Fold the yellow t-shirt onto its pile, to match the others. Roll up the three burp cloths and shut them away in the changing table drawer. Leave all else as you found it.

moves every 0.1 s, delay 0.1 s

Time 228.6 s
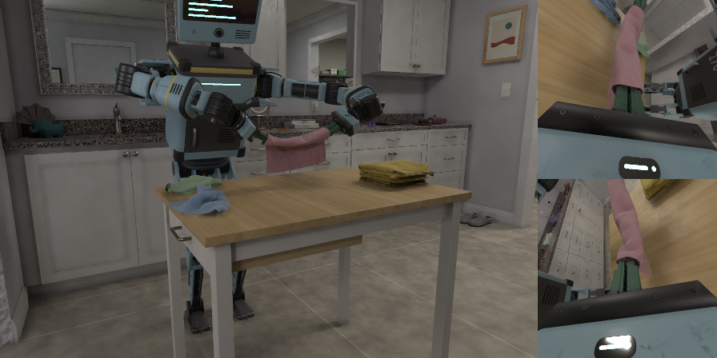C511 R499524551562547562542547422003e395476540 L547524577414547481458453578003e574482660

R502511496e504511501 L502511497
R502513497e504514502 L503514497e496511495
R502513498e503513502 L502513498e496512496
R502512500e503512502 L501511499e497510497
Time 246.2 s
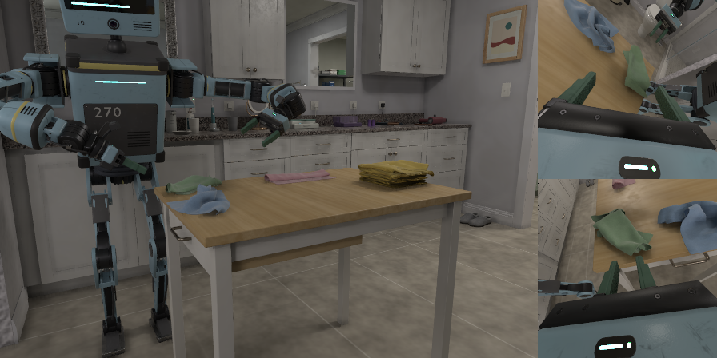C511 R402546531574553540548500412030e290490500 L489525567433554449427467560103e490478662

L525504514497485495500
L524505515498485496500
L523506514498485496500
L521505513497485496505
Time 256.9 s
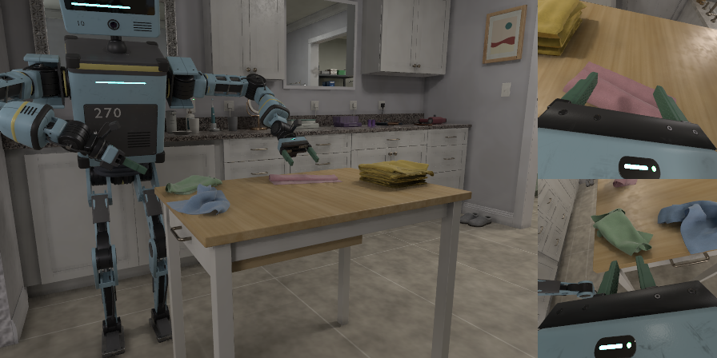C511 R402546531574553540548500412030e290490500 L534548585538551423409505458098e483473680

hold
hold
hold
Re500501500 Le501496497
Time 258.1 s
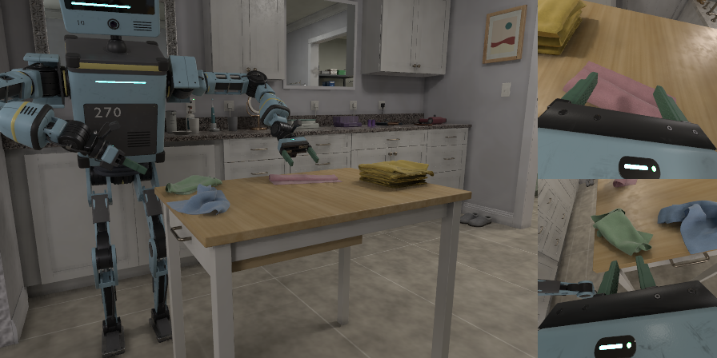C511 R402546531574553540548500412030e290490500 L534548585538552423409506459095e484469677

L499497502505508494500e501489497
L499498500503505497500e502492496
hold
L499502500500500500503
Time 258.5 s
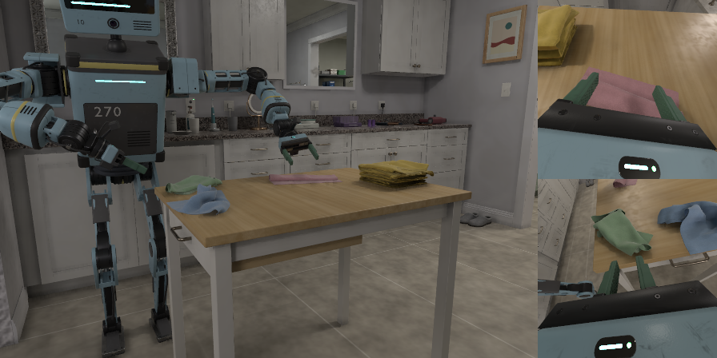C511 R402546531574553540548500412030e290490500 L534547585534554423406515469095e485466676

L500499499
L499500499500500500495
hold
L500500500
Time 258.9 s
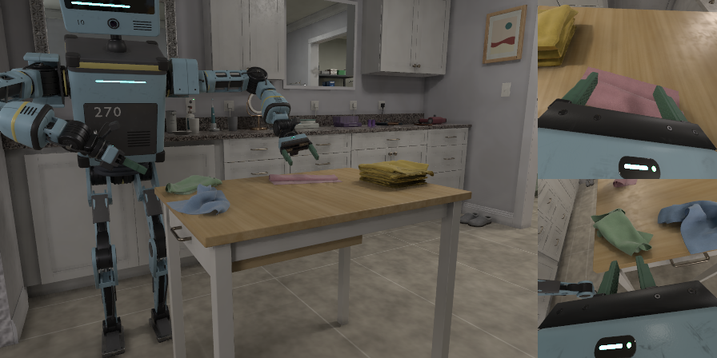C511 R402546531574553540548500412030e290490500 L534547585534553423406515468093e485466676

hold
hold
hold
L500500499501501499500
L499501496503503497500
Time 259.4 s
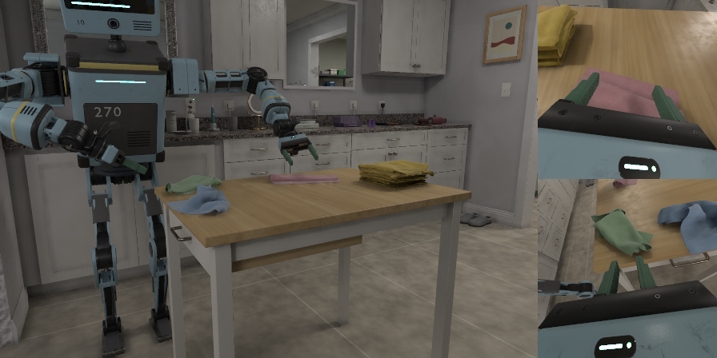C511 R402546531574553540548500412030e290490500 L534547585534554423406515469093e485466676

L499502494505505495500
L499503493506507493500
L498504491508509491500
L498504490509510490500
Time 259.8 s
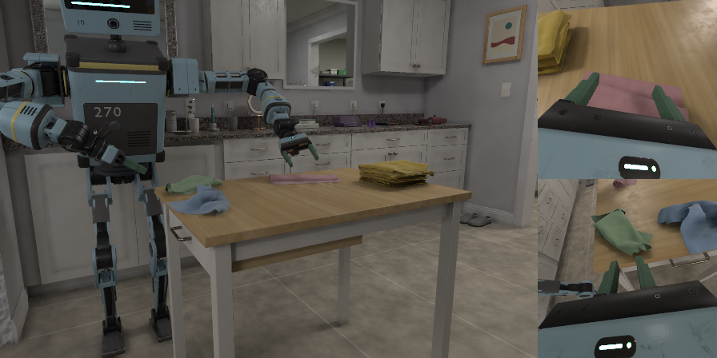C511 R402546531574553540548500412030e290490500 L533548582532557424406525479093e485469676

L498503490511512489500
L498503491512513488500
L498503491512515487500
L498503493513517487500
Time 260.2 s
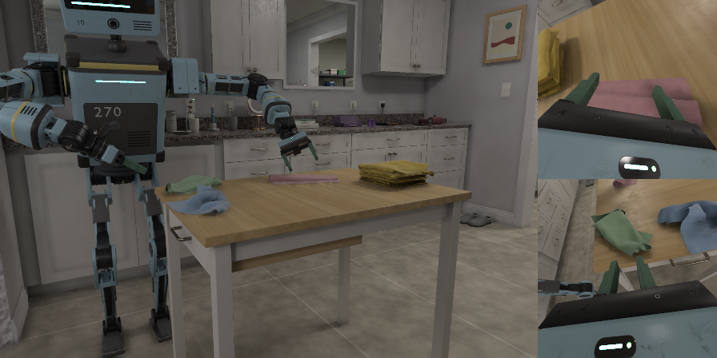C511 R402546531574553540548500412030e290490500 L533549578529564429410543502093e485475675

L499501495513518487500e499516499
L500500498513518487500e498517501
L499502502513519487500e498518501
L500499504512519488500e497517501
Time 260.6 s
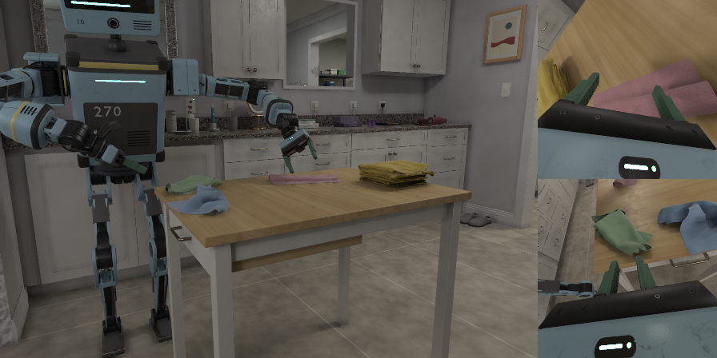C511 R402547531574553540548500412030e290490500 L532551576524573435425556535093e485482675

L501497506512519489500e497516501
L501498509512519490500e496517501
L499500512511519492500e496517502
L500497513509518492500e496514502
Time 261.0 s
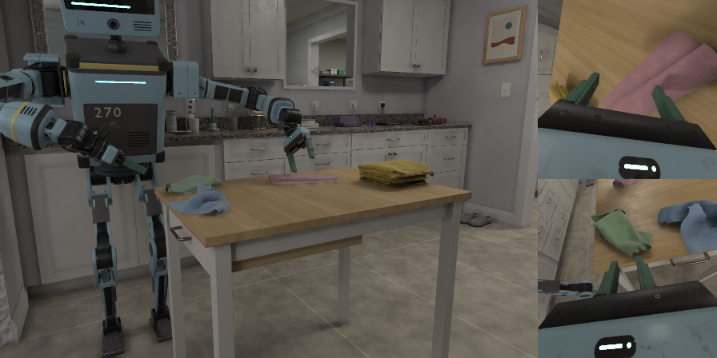C511 R402546531574553540548500412030e290490500 L532549579518580443448557564093e483489675

L499500514509517494500e495514502
L500498514507516495500e496512501
L500499514506514496500e496511502
L499500513505512497500e496509502
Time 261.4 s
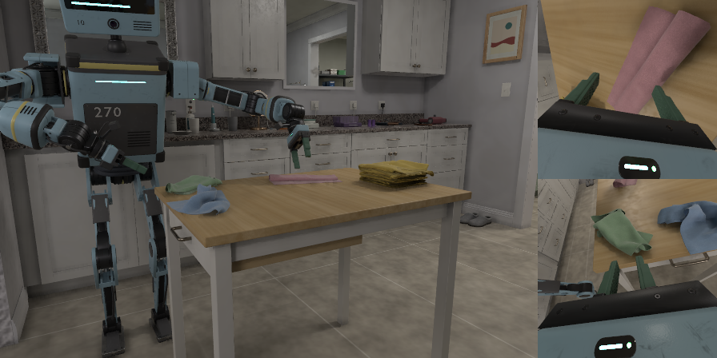C511 R402546531574553540548500412030e290490500 L532549586511586449472552581093e481495676

L499498511504510498500e497507501
L499499509504508498500e498505501
L499500506503505499500e499504501
L500500503501503499500e499502500
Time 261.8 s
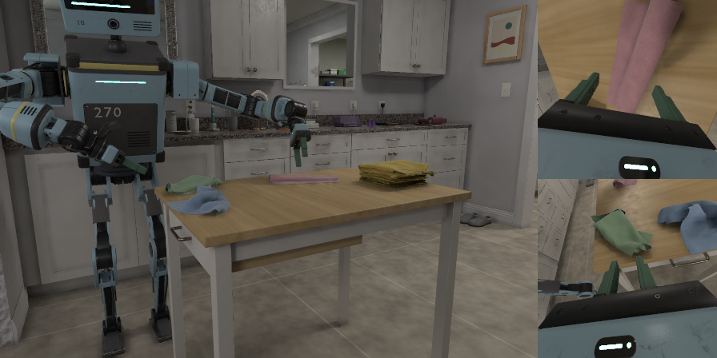C511 R402546531574553540548500412030e290490500 L531548590508588453486547587093e480497677

L500500502500501500500
hold
L500501500
hold
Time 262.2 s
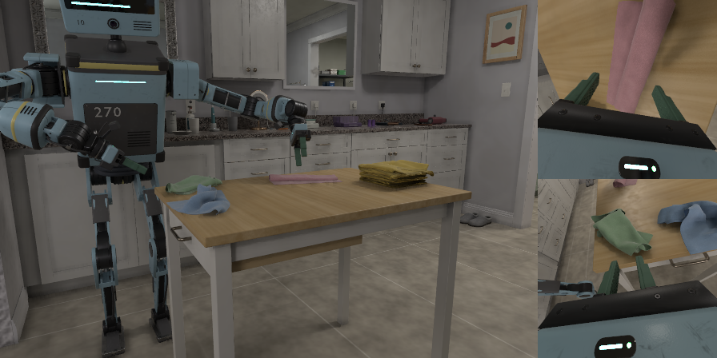C511 R402546531574553540548500412030e290490500 L531548591507588454487547587093e480497677

L500501500500500500488
L499505502
L498510505500500500475
L497513506
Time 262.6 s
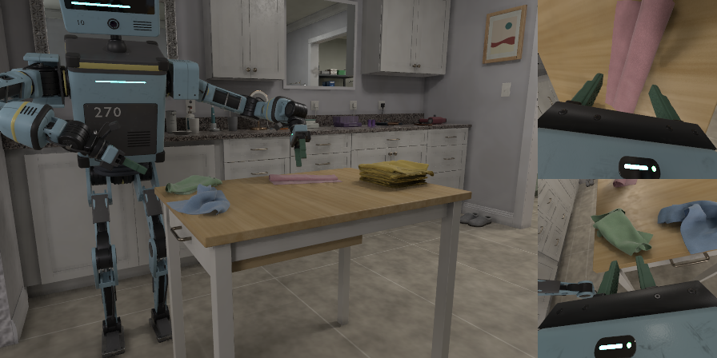C511 R402546531574553540548500412030e290490500 L531551592507588454487547587068e479498678

L497514506500500500488
L497514505
L498512504500500500496
L499511502
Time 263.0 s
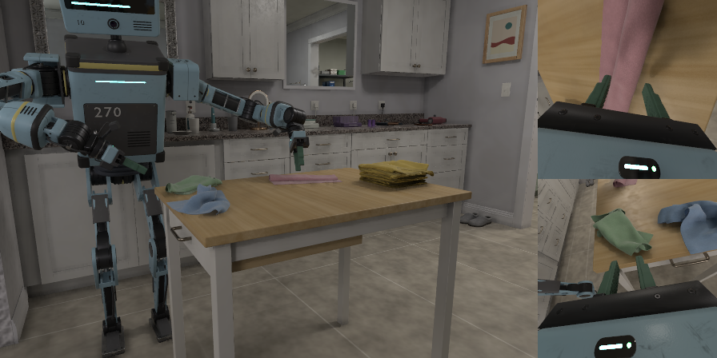C511 R402546531574553540548500412030e290490500 L530556594507588454487547587052e477501679

L500510499500500500496
L500509497
L500507497500500500496
L501506497
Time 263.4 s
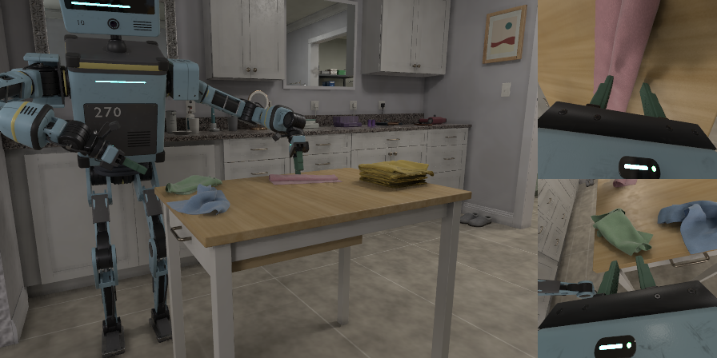C511 R402546531574553540548500412030e290490500 L530560593507588454487547587044e477503678

L501505498
hold
hold
L500500500500500500494
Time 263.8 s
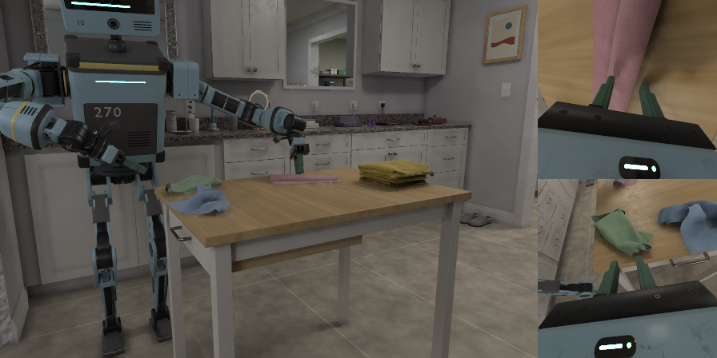C511 R402546531574553540548500412030e290490500 L530562593507588454487547587044e477504677

L500501499
L500502498500500500494
L500502497
L500502497500500500494
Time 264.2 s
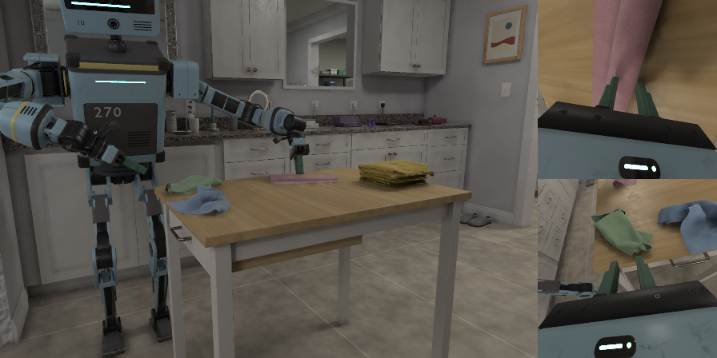C511 R402546531574553540548500412030e290490500 L530562592507588454487547587032e477505676

L501502497
L501502497500500500494
L500502497
L500501497500500500495
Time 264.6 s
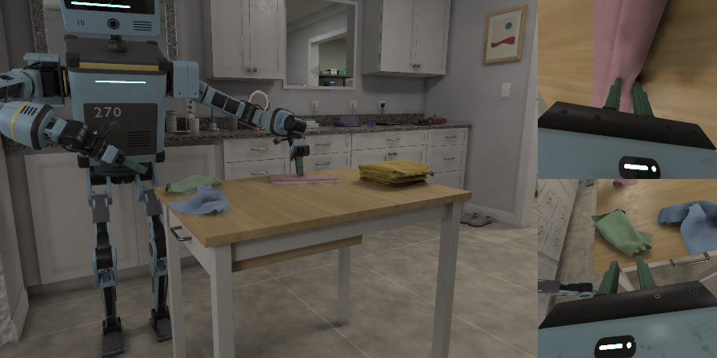C511 R402546531574553540548500412030e290490500 L530563590507588454487547587020e477505675

L501501497
L501502497500500500495
hold
L500501498500500499497
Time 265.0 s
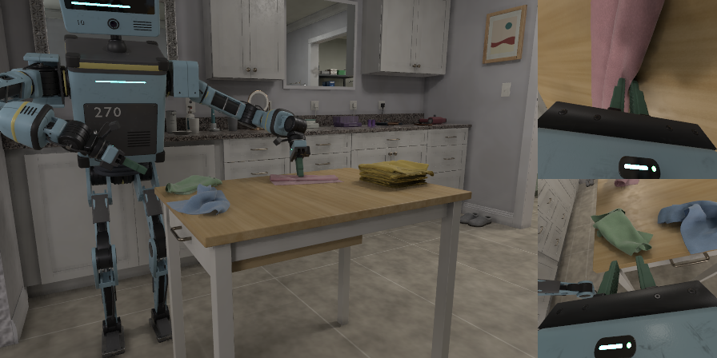C511 R402546531574553540548500412030e290490500 L530564589507588454487547587010e478506674

L500500499500500499495
L500500499
hold
hold
L500500500500500501490
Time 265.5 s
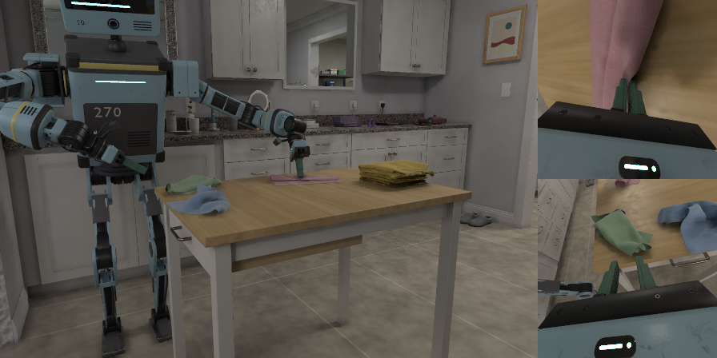C511 R402546531574553540548500412030e290490500 L530564589507588454488547587005e478506674

hold
L500501500
hold
hold
L499498501504500500500
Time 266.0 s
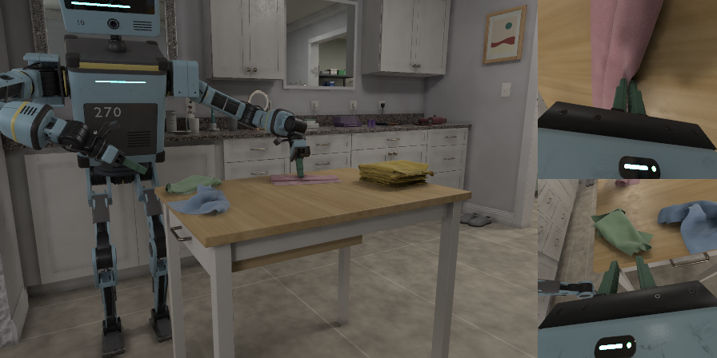C511 R402546531574553540548500412030e290490500 L530564589507588453487547587004e478506673

L499495502507500501500
L499492502509500501500
L499491503509500501500
L498490503509500501500
